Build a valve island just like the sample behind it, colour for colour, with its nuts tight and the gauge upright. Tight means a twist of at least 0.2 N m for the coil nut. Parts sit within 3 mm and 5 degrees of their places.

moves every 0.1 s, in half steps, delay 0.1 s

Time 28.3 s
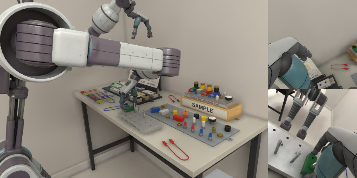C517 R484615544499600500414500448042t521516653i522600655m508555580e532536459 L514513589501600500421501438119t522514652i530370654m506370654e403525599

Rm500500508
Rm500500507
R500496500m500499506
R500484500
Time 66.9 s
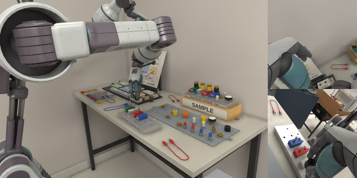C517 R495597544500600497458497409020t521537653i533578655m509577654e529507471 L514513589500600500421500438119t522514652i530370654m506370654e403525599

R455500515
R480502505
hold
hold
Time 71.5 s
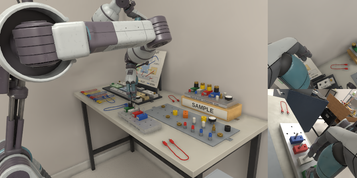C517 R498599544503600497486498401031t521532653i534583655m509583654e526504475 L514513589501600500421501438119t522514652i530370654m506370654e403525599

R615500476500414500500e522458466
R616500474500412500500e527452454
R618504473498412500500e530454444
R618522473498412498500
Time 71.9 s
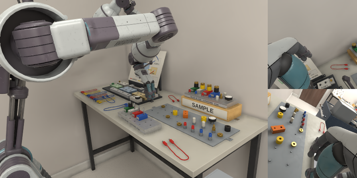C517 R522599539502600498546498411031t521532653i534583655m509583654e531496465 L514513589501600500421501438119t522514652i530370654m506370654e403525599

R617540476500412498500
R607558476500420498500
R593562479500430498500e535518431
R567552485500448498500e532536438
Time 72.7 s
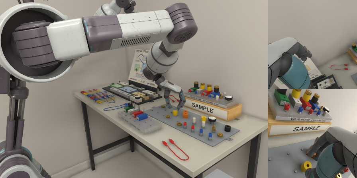C517 R554615532503600499596496473031t521532653i534584655m509584654e542499446 L514513589501600500421501438119t522514652i530370654m506370654e403525599

hold
hold
hold
hold
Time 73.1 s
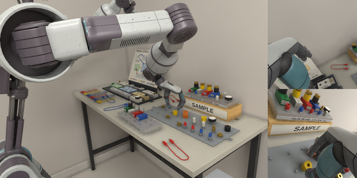C517 R553615532504600499596496473031t521532653i534583655m509584654e542499446 L514513589501600500421501438119t522514652i530370654m506370654e403525599

hold
R502506500
R504516498
R502524498
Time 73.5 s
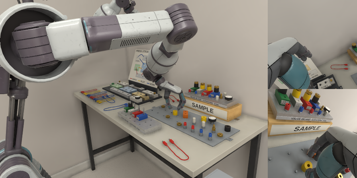C517 R554617532504600499596496473031t521532653i534583655m509584654e542500446 L514513589501600500421501438119t522514652i530370654m506370654e403525599

R502524500
R500520500
R500516498
R500510500
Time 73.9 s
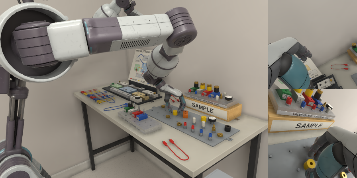C517 R554621532504600499596496473031t521532653i534583655m509584654e541503446 L514513589500600500421501438119t522514652i530370654m506370654e403525599

hold
R500500500
hold
Rt500502500i500497499m500499500
Rt500506500i500493499m500495500
Ri500494500
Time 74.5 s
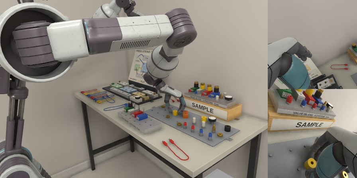C517 R554621532504600499596496473029t521533653i534582655m509583654e541504446 L514513589501600500421501438119t522514652i530370654m506370654e403525599

Rt500505500i500496500m500495500
Rt501500500i500501500m500495500
Rt500499500m500495500
Rt501504499i500498500m500500499
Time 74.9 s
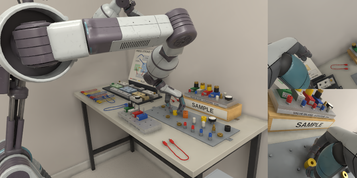C517 R554621532504600499596496473021t521537654i534578655m509578655e541504446 L514513589501600500421501438119t522514652i530370654m506370654e403525599

Rt500509498i499495499m499499499
R500498500m499500499
R498484500t500506498i500497499
R494464500i500496499m500498499
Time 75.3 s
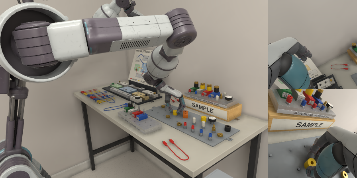C517 R554621532504600499596496473019t521538653i533578655m509578654e541503446 L514513589500600500421501438119t522514652i530370654m506370654e403525599

R478434502t501507499m500497499
R454414503
R422410508500498502500t501507499
R392422508498496502500t501508498i499495499m500497499e485446519
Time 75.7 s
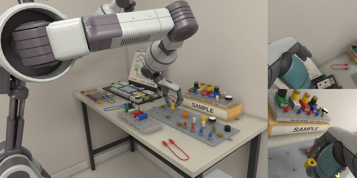C517 R549609532504600500596496473019t521538653i534578655m509577654e542496444 L514513589500600500421501438119t522514652i530370654m506370654e403525599

R376452509t501509497i499494498e479464538
R370478509498498500500t501510497m500496498e476486552
R368496509498498500500e476502558
R370502507498496502500e472508564
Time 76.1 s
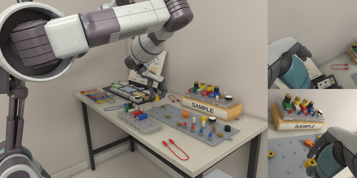C517 R525597534504600500597496475018t521539653i534577654m509577654e538488451 L513512589501600500421501438119t522514652i530370654m506370654e403524599

R378500509498496502500t502509498
R392500506
R418500504
R448502502498498502500
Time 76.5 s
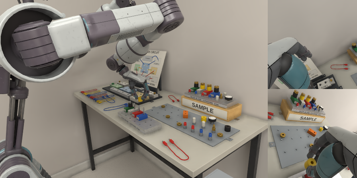C517 R497597535504600500597496477018t521539653i534577654m509577654e531490465 L514513589500600500421501438119t522514652i530370654m506370654e403525599

R476502502
R494502500
hold
hold
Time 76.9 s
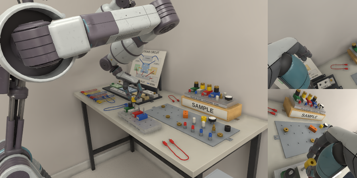C517 R493597535503600499598497478018t521539653i534577654m509577653e530491467 L514513589500600500421501438119t522514652i530370654m506370654e403525599

R500500500
hold
hold
hold
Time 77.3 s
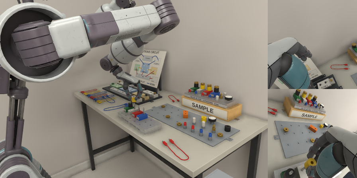C517 R493598535503600499598497478018t521539653i534577654m509577653e530491467 L514513589501600500421501438119t522514652i530370654m506370654e403525599

R500506498504500500500
R500510496506500498500
R500512498
R500508500502500500500
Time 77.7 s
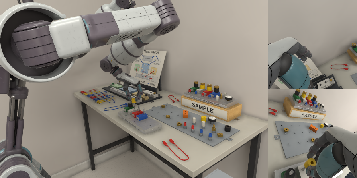C517 R493599535504600502597496478018t521539653i534577654m509577653e530492467 L514513589500600500421501438119t522514652i530370654m506370654e403525599

R500508498
R502508498
R500510498
R500510500
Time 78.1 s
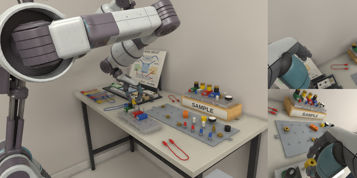C517 R493601535504600502597497478018t521539653i534577654m509577653e530493467 L514513589501600500421501438119t522514652i530370654m506370654e403525599

R500514500
R500518500m500497500
R500522500
R500524500
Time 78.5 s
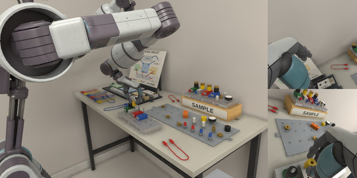C517 R493604535504600502597497478018t521539653i534577654m509577654e530495467 L514513589501600500421501438119t522514652i530370654m506370654e403525599

R500524500
R500522500
R500518500
R500512500
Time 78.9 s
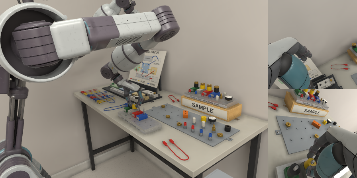C517 R493610535504600502597497478018t521539653i534577654m509577654e530499469 L514513589500600500421501438119t522514652i530370654m506370654e403525599

hold
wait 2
Rt500507498i499495499m500498499
Rt500502500i500498500m500499500
Rt500499500i500501500m500501500
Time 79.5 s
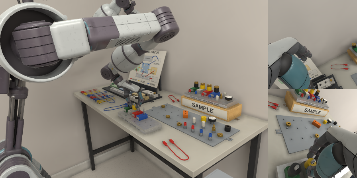C517 R493610535504600502597497478020t521537653i535578655m509577654e530499469 L514513589500600500421501438119t522514652i530370654m506370654e403525599

hold
Rt500499500i500501500m500501500
Ri500501500m500501500
Rt500497500i500503500m500504500
Rt500496500i500505500m500505500
Ri500503500
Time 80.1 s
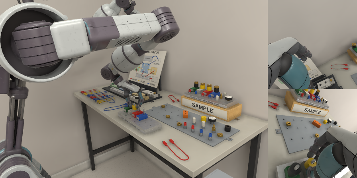C517 R493610535504600502597497478025t521535653i534580655m509580654e530499469 L514513589501600500421501438119t522514652i530370654m506370654e403525599

hold
Rt501500500i499500500
hold
R500496500
R500486500
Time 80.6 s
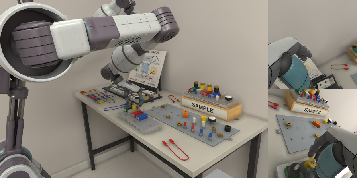C517 R493610535504600502597497478030t521533653i534583655m509583655e530499469 L514513589500600500421501438119t522514652i530370654m506370654e403525599

R500474500
R506456498
R518448495500498500500
R541462487498492500500
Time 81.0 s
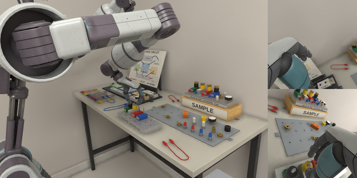C517 R494603535504600502598497478030t521533653i534583655m509583655e531495467 L514513589501600500421501438119t522514652i530370654m506370654e403525599

R565482479498488500500
R590496472500486500500e533472425
R608498466500482500500e536470411
R614498462500480500500e535474403
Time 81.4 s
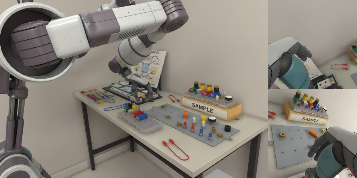C517 R509599530504600502599497487030t521533653i534583655m509583655e536489456 L514513589501600500421501438119t522514652i530370654m506370654e403525599

R613500460500480500500
R614500464500480500500e532498393
R614500464500480500500e534520383
R614502462500480500500e526520390
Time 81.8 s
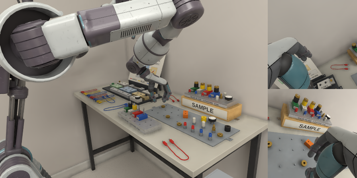C517 R536599522503600501600497504030t521533653i534583655m509583655e545486429 L514513589501600500421501438119t522514652i530370654m506370654e403525599

R616502462500480500500e521526394
R616498464500480498500e516530393
R616508462500482498500e509526407
R614524462502480500500e506532417
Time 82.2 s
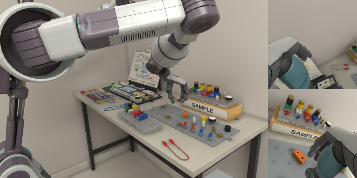C517 R557600515503600500599497517030t521533653i534583655m509583655e548490412 L514513589501600500421501438119t522514652i530370654m506370654e403525599

R614536464502480500500e505548423
R604560463500482500500
R592564471502486498500
R567552479502490498500
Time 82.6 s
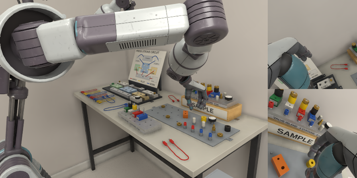C517 R580608508502600500595498530030t521533653i534583655m509583655e549499398 L514513589501600500421501438119t522514652i530370654m506370654e403525599

R539536487502492498500
R518516495
hold
hold
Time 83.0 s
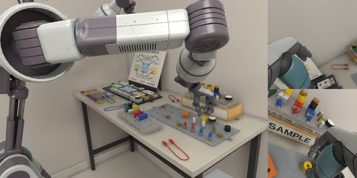C517 R588615505503600501594497535030t521533653i534583655m509583655e549503395 L514513589501600500421501438119t522514652i530370654m506370654e403525599

hold
hold
R500510502
R500516502
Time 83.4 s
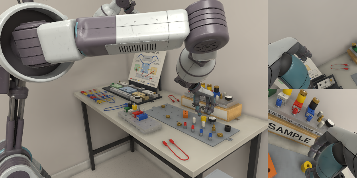C517 R588615505503600501594496535030t521533653i534583655m509583655e549504396 L514513589501600500421501438119t522514652i530370654m506370654e403525599

R500524500
R502524500
R500522500
R500514502
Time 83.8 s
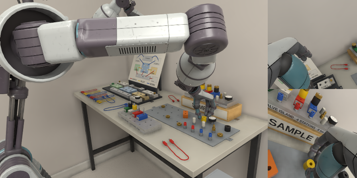C517 R588620505503600501594496535030t521533653i534583655m509583655e549506397 L514513589500600500421501438119t522514652i530370654m506370654e403525599

R500508500
hold
hold
hold
Rt500504500i500497500m500496500
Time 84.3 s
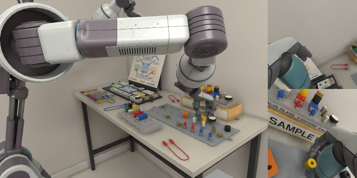C517 R588621505503600501594496535030t521533653i534583655m509583655e549507397 L514513589501600500421501438119t522514652i530370654m506370654e403525599

Rt500505500i500495500m500495500
Rt500505500i500495500m500495500
Rt500505500i500495500m500495500
Rt500502499i500499499m500499499
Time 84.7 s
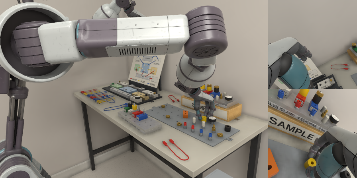C517 R588621505503600501594496535022t522537654i534579655m509579655e549507397 L514513589500600500421501438119t522514652i530370654m506370654e403525599

Rt500506498i500498499m500498499
Rt501510497i499497499m500496498
Rt501510497i499496499
R500492500i499495499m500495498
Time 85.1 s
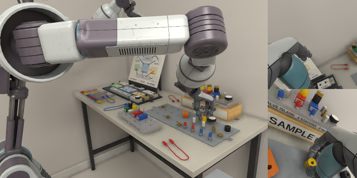C517 R588621505503600501594496535020t522538653i534578655m509578654e549507397 L514513589500600500421501438119t522514652i530370654m506370654e403525599

R498480500t500509498
R490458503
R476432506e497458488
R453416511
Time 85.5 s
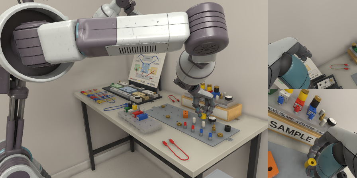C517 R587615506503600501594496535019t522539653i534578655m509578654e549505396 L514513589500600500421501438119t522514652i530370654m506370654e403525599

R425414517
R403434521498498502500
R392456526e499472518
R386480528e502482530
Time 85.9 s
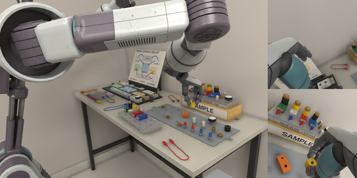C517 R570599509504600502593496535019t522539653i534578655m509578654e548496394 L513513589501600500421501438119t522514652i530370654m506370654e403525599

R384494528498498500500e503494540
R384500526498496500500e502500550
R384498526e500498556
R382502527e501502564
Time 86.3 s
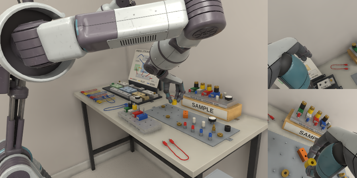C517 R546597515504600502593496537019t522539653i534578655m509578654e549494402 L514513589500600500421501438119t522514652i530370654m506370654e403525599

R382502527500498502500e497504570
R384502526
R386498528498498500500
R389502524498498502500
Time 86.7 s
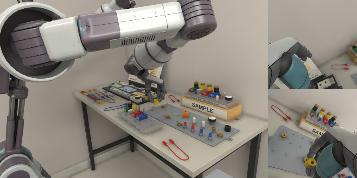C517 R518597520504600502592496538019t522539653i534578655m509578654e547496421 L514513589500600500421501438119t522514652i530370654m506370654e403525599

R399502523
R423500518500498500500
R449500512
R472500506
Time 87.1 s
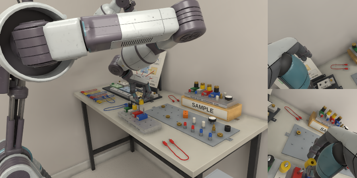C517 R502598524504600502592496539019t522539653i534578655m509578654e545498432 L514513589500600500421501438119t522514652i530370654m506370654e403525599

hold
R498500500
R500500500
hold
